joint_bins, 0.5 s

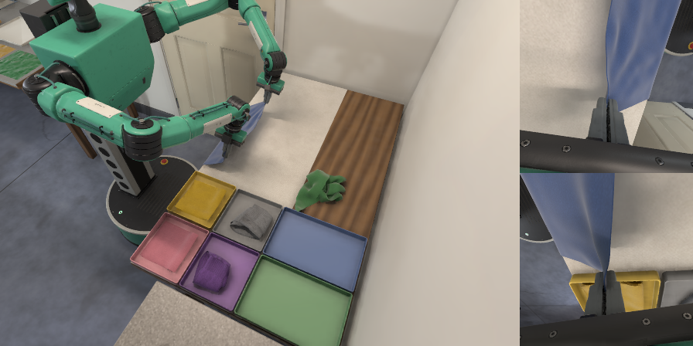R joints 92 8 -108 84 97 -92 -17, 551 -10 98, -14 -31 -94, 99 1 -15, 2. L joints 104 52 -121 97 -77 77 129, 568 347 113, -17 0 -99, -99 0 17, 2. Torso joints 619. Base. Camera 1017 -684 1013, -26 56 -79, 91 42 0

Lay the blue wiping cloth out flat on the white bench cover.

110 111 132 57 132 122 75 0 100 88 134 49 153 143 88 1 127 128 128 128
